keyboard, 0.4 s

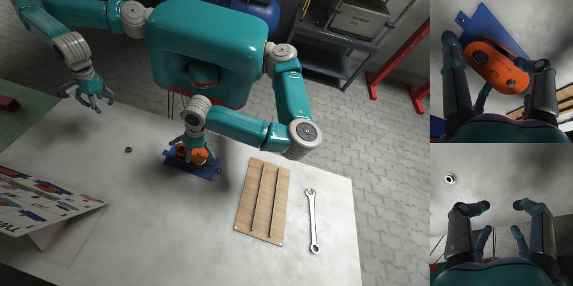R -351 569 525, 0 100 0, -26 0 97, 55, tips 0 -34 123, 34 0 123, 0 35 123, -34 0 123. L 0 621 379, -2 100 0, 30 0 95, 55, tips 0 36 123, 85 0 117, 0 -33 123, -80 0 120. Base. Camera 703, 11 82 56, 99 -13 0

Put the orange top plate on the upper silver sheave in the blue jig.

L> d1 f4 x15
